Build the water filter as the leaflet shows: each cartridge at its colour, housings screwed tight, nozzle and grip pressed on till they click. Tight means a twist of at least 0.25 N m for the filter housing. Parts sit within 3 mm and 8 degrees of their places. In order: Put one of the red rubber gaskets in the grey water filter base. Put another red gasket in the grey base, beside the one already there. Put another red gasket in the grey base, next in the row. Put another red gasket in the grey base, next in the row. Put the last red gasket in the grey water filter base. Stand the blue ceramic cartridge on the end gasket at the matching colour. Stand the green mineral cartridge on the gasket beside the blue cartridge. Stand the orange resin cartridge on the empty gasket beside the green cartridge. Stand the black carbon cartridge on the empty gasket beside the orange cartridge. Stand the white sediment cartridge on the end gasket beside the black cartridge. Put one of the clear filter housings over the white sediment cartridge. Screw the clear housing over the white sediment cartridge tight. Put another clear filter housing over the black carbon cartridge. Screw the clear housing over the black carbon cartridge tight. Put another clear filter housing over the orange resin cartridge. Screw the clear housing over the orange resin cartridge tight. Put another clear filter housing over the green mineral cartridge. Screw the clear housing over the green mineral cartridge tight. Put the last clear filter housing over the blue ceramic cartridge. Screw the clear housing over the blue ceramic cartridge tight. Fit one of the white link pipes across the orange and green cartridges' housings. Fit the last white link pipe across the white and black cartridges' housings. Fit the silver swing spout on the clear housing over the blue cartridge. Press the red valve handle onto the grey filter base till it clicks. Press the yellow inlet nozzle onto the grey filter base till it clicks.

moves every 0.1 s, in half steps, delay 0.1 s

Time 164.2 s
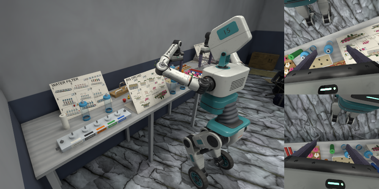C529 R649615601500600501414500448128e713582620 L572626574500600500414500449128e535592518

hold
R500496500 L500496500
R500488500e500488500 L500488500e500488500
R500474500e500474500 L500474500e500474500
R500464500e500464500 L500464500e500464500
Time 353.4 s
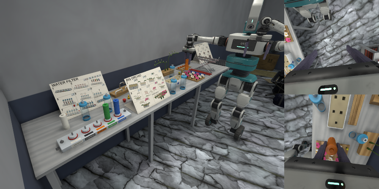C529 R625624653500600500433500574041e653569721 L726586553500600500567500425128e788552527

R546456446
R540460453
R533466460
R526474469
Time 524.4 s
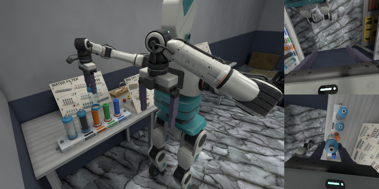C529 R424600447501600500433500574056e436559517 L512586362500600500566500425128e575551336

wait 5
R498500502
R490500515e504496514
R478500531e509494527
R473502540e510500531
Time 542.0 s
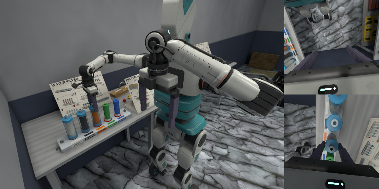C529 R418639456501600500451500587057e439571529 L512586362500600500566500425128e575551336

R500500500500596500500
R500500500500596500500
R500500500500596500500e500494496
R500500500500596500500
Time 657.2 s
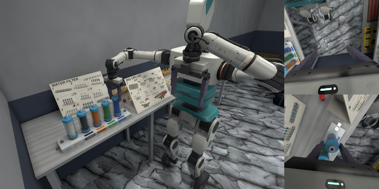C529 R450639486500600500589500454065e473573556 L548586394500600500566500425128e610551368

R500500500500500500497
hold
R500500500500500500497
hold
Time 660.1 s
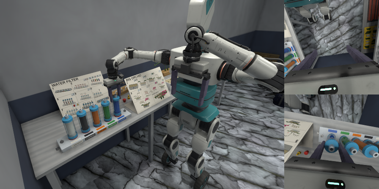C529 R450639484500600501416500446056e473572556 L548586394500600500566500425128e611550368

R498504502500598500500
R498504502500598500500
R498504502500596500500e500494498
R498504502500596500500
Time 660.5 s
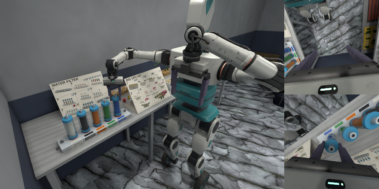C529 R449639484500600501401500517056e473572556 L548586394500600500566500425128e611550368

R498502502500598500500
R498502502500598500500
R498502502500596500500
R498502502500596500500
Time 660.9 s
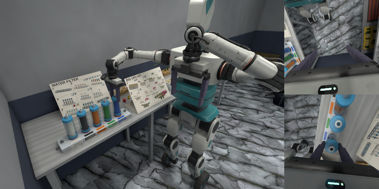C529 R449639485501600500439500579056e473572556 L548586394500600500566500425128e611550368

R498502502500598500500
R498502502500598500500e500494498
R498502502500596500500e500492500 Le496506499
R498502502500596500500
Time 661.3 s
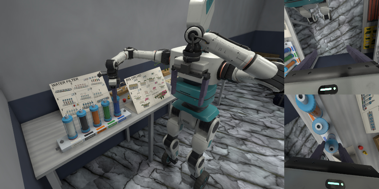C529 R449639485501600500508500600056e473571556 L548586394500600500566500425128e610551368

R498502500500596500500
R498502500500596500500
R498502502500596500500
R498500502500596500500
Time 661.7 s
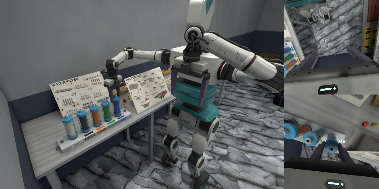C529 R449639485500600499573500569056e473572556 L548586394500600500566500425128e610551368

R498500500500590500500e500494498
R498500500500582500500
R498500500500572500500
R498500500500558500500
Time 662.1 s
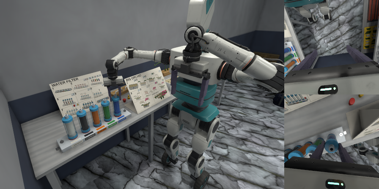C529 R449639486500600499599500512056e473571556 L548586394500600500566500425128e610551368

R498500500500532500500
hold
hold
R498500500500500500515
hold
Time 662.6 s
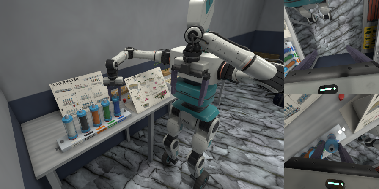C529 R450639486500600499600500498056e473571556 L548586394500600500566500425128e610551368

hold
R500500500
hold
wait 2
R500500500500478500500
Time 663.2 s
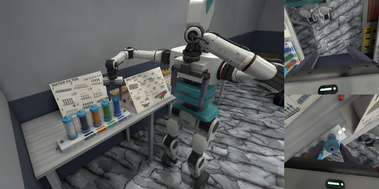C529 R449639486500600499600500498071e473571556 L548586394500600500566500425128e610551368

R500500500500456500500
R500500500500440500500
R500500500500426500500
R500500500500416500500
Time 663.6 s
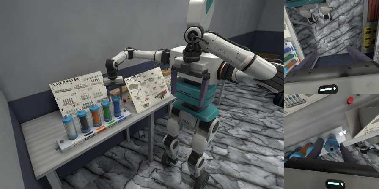C529 R449639486500600499594500534071e473572556 L548586394500600500566500425128e610551368

R500500500500410500500e500494498
R500500500500406500500
R500500500500406500500
R500500500500406500500
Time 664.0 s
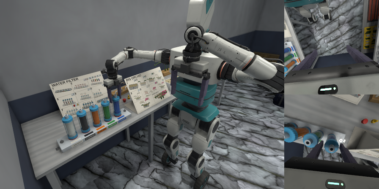C529 R449639485501600500550500587071e473571556 L548586394500600500566500425128e610551368

R500500500500406500500
R500500500500406500500
R500500500498406500500
R500500500498406500500e502494504
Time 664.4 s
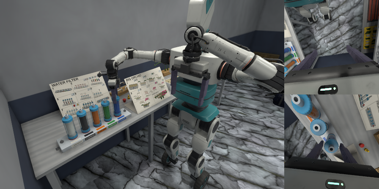C529 R449639485501600500480500598071e473572556 L548586394500600500566500425128e610551368

R500500500500408500500
R500500500500408500500
R500500500500406500500
R500500500500406500500
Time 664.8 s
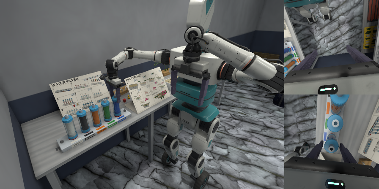C529 R449639485501600500420500560071e473572557 L548586394500600500566500425128e610551368

R500500500500406500500
R500500500500406500500
R500500500500406500500e500496498
R500500500500406500500e500494500
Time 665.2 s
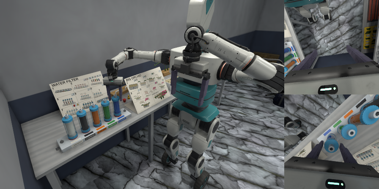C529 R449639485500600501400500492071e473572557 L548586394500600500566500425128e610551368

R500500500500406500500e500498500
R500500500500406500500
R500500500500406500500
R500500502500408500500
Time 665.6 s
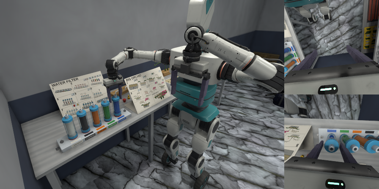C529 R450639485499600500431500428071e473572557 L548586394500600500566500425128e610551368

R500500502500408500500
R500500500500406500500
R500500500500406500500e500496498
R500500500500406500500e500494498
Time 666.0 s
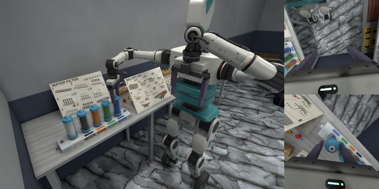C529 R450639485499600500496500400071e473572557 L548586394500600500566500425128e610551368

R500500498500406500500e500498498
R500500500500408500500e500500498
R498500500500410502500
R500500500500418502500
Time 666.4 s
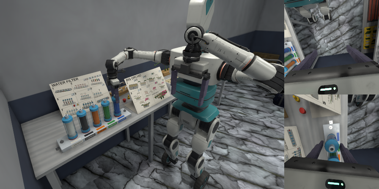C529 R450639485500600499562500422071e473572557 L548586394500600500566500425128e610551368

R500500500502430500500
R500500500502458500500
R500500500500486500500
hold
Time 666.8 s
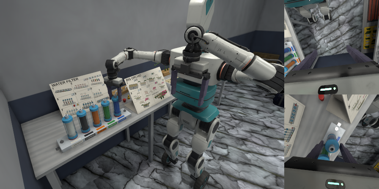C529 R450639486500600500589500455071e473572556 L548586394500600500566500425128e610551368

hold
R500502500500502500497
hold
R500500500500500500500
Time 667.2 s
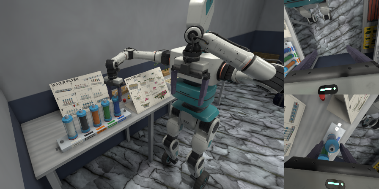C529 R450639486500600500589500454071e473573556 L548586394500600500566500425128e610551368

hold
R500500500500500500497
R500500500
R500500500500500500497
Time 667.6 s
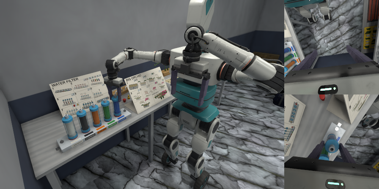C529 R450639486500600499589500454065e473572556 L548586394500600500566500425128e610551368

hold
R500500500500500500497
hold
R500500500500500500497
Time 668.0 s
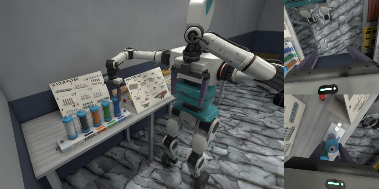C529 R450639486500600499589500454059e473572556 L548586394500600500566500425128e610551368

hold
R498500500500500500497
hold
R498500500500500500497
R498500500500500500497
R498500500500500500497
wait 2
R498502500500514500500
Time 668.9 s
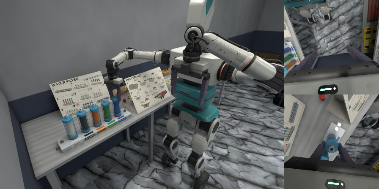C529 R450639486500600500589500454056e473573556 L548586394500600500566500425128e610551368

R498504500500526500500
R498504500500526500500
R498504502500526500500
R498504502500546500500
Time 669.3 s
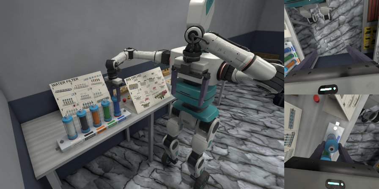C529 R450639485500600499579500438056e473573556 L548586394500600500566500425128e610551368

R498504500500570500500
R498504500500586500500e500494500
R498504500500594500500
R498502502500598500500
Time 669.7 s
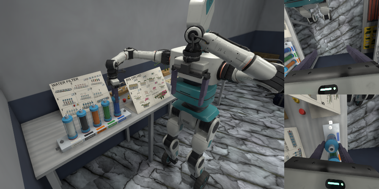C529 R450639485499600500529500404056e473572556 L548586394500600500566500425128e610551368

R498502502500598500500
R498502502500596500500
R498502502500598500500
R498502502500598500500e500496498
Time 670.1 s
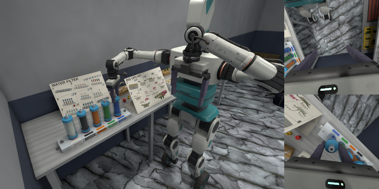C529 R450639485499600500457500410056e473573556 L548586394500600500566500425128e610551368

R498502502500596500497e500494498
R498502502500598500500e500498500
R498502502500598500500
R498502502500596500500
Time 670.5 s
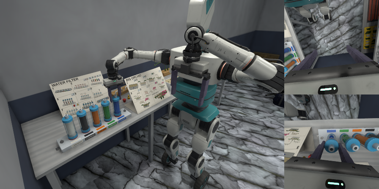C529 R450639484500600501407500463056e473572556 L548586394500600500566500425128e610551368

R498502502500596500500
R498502502500598500500
R498502502500598500500e500494498
R498502502500598500500
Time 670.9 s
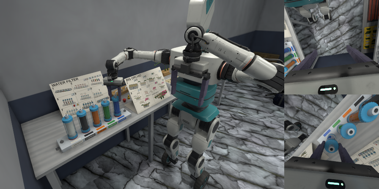C529 R449639484500600501406500535056e473572556 L548586394500600500566500425128e610551368

R498502502500596500500
R498502502500596500500
R498502502500598500500
R498500502500598500500
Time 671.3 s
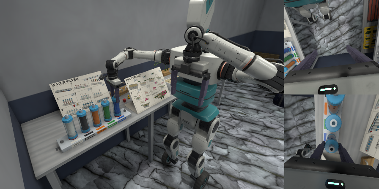C529 R449640485501600500454500589056e473572556 L548586394500600500566500425128e610551368

R498500502500596500500e502494502
R498500502500596500500
R498500502500596500500
R498500502500596500500
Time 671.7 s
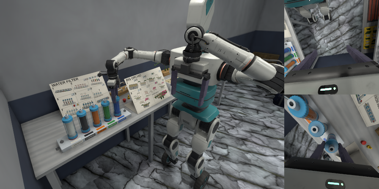C529 R449640485501600500526500597056e473572556 L548586394500600500566500425128e610551368

R498500502500596500500
R498500502500596500500
R498500500500596500500
R498500500500590500500e500494500
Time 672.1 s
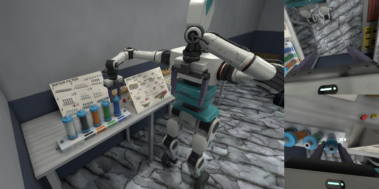C529 R449640485500600499584500554056e473572556 L548586394500600500566500425128e610551368

R498500500500582500500e500492500
R498500500500570500500
R498500500500556500500
R498500500500532500500
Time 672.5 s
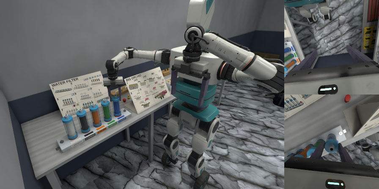C529 R450640486500600499600500503056e473571557 L548586394500600500566500425128e610551368

R498498500500512500500
hold
hold
R498498500500498500515
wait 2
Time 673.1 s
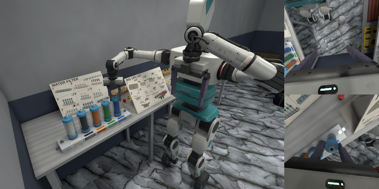C529 R450640486500600499600500498056e473571557 L548586394500600500566500425128e610551368

hold
R500500500
hold
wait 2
R500500500500480500500
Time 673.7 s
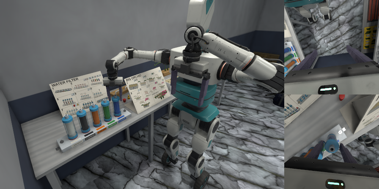C529 R449640486500600499600500498071e473571557 L548586394500600500566500425128e610551368

R500500500500456500500
R500500500500438500500
R500500500500426500500
R500500500500416500500
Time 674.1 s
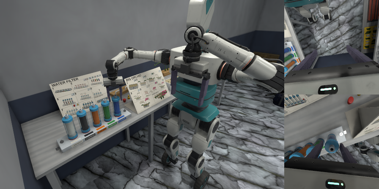C529 R449640486500600499594500535071e473572556 L548586394500600500566500425128e610551368

R500500500500410500500e500496498
R500500500500408500500e500494500
R500498500500406500500
R500500502500406500500
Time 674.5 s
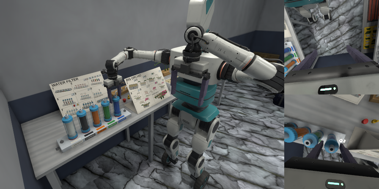C529 R449640485501600500550500587071e473571556 L548586394500600500566500425128e610551368

R500500500500406500500
R500500500500406500500
R500500500500406500500
R500500500500406500500
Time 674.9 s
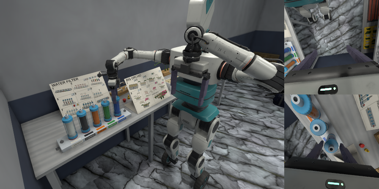C529 R449640485501600500480500598071e473572556 L548586394500600500566500425128e610551368

R500500500500406500500e500494502 Le500500502
R500500500500406500500
R500500500500406500500
R500500500500406500500
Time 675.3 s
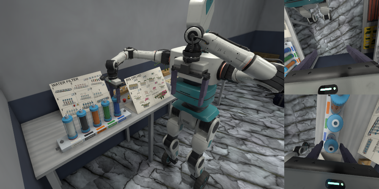C529 R449640485500600501420500560071e473572556 L548586394500600500566500425128e610551368

R502500500500406498500
R500500500500406498500
R500500500500408500500
R500500500500408500500e500494498
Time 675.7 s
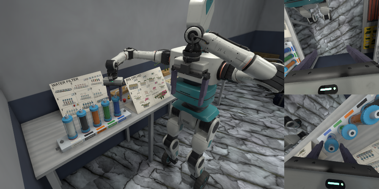C529 R449640485500600501400500491071e473573556 L548586394500600500566500425128e610551368

R500500500500406500500
R500500500500406500500
R500500500500406500500
R500500500500406500500
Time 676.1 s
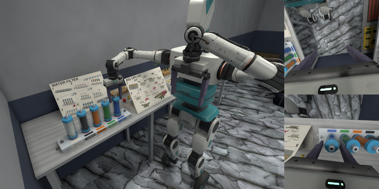C529 R450640485499600501431500428071e473572556 L548586394500600500566500425128e610551368

R500502500500406500500
R500500500500406500500
R498500500500406500500e500494498
R498500500500406500500
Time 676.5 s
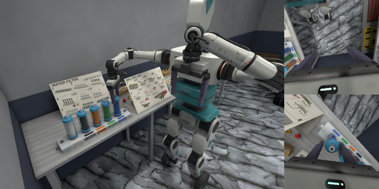C529 R450640485499600500497500400071e473572557 L548586394500600500566500425128e610550368

R500500500500406500500
R500500500500408500500
R500500500500410500500
R500500500500418500500
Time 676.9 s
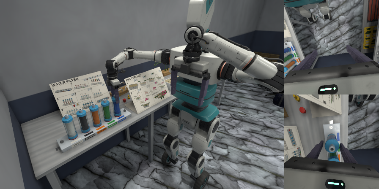C529 R450640485499600499563500422071e473573557 L548586394500600500566500425128e610550368

R500500500500430500500
R500500500500458500500
hold
hold
